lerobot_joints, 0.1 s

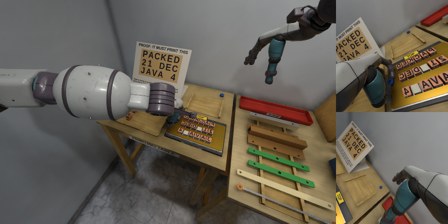R joints 87 64 -28 119 -116 94 -142, 685 -369 254, 0 0 -100, 100 0 0, 119, tips 21 -14 152, 30 130 154, 6 130 154. L joints 120 33 -100 124 44 -74 83, 629 -52 29, 0 0 -100, -95 30 0, 2, tips 13 -41 133, 37 -71 135, 8 -55 90. Torso joints 343. Base. Head -3 46. Camera 242 -4 494, 70 -3 -72, -5 -100 0
{"right_j1.pos": 86.9, "right_j2.pos": 64.4, "right_j3.pos": -27.6, "right_j4.pos": 119.0, "right_j5.pos": -115.6, "right_j6.pos": 94.4, "right_j7.pos": -142.2, "right_grip.pos": 100, "right_thumb_x.pos": 21.3, "right_thumb_y.pos": -13.5, "right_thumb_z.pos": 151.9, "right_index_x.pos": 29.9, "right_index_y.pos": 129.6, "right_index_z.pos": 153.6, "right_middle_x.pos": 5.7, "right_middle_y.pos": 130.2, "right_middle_z.pos": 154.5, "left_j1.pos": 120.4, "left_j2.pos": 32.7, "left_j3.pos": -100.2, "left_j4.pos": 124.3, "left_j5.pos": 44.5, "left_j6.pos": -74.3, "left_j7.pos": 82.9, "left_grip.pos": 2, "left_thumb_x.pos": 12.6, "left_thumb_y.pos": -40.5, "left_thumb_z.pos": 132.8, "left_index_x.pos": 37.2, "left_index_y.pos": -71.5, "left_index_z.pos": 135.3, "left_middle_x.pos": 8.5, "left_middle_y.pos": -54.6, "left_middle_z.pos": 90.2, "t1.pos": 342.7, "forward.pos": 0.0, "left.pos": 0.0, "turn_left.pos": 0.0, "pan.pos": -2.8, "tilt.pos": 45.8}

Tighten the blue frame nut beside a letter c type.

{"right_j1.pos": 86.9, "right_j2.pos": 64.3, "right_j3.pos": -27.6, "right_j4.pos": 119.0, "right_j5.pos": -115.6, "right_j6.pos": 94.4, "right_j7.pos": -142.2, "right_grip.pos": 100, "right_thumb_x.pos": 21.3, "right_thumb_y.pos": -13.4, "right_thumb_z.pos": 152.0, "right_index_x.pos": 30.0, "right_index_y.pos": 129.5, "right_index_z.pos": 153.6, "right_middle_x.pos": 5.7, "right_middle_y.pos": 130.2, "right_middle_z.pos": 154.5, "left_j1.pos": 120.4, "left_j2.pos": 32.8, "left_j3.pos": -100.2, "left_j4.pos": 124.2, "left_j5.pos": 44.5, "left_j6.pos": -74.2, "left_j7.pos": 82.8, "left_grip.pos": 1, "left_thumb_x.pos": 9.2, "left_thumb_y.pos": -41.0, "left_thumb_z.pos": 132.8, "left_index_x.pos": 40.6, "left_index_y.pos": -72.6, "left_index_z.pos": 135.4, "left_middle_x.pos": 8.5, "left_middle_y.pos": -54.6, "left_middle_z.pos": 89.5, "t1.pos": 342.7, "forward.pos": 0.0, "left.pos": 0.1, "turn_left.pos": 0.0, "pan.pos": -2.9, "tilt.pos": 45.8}
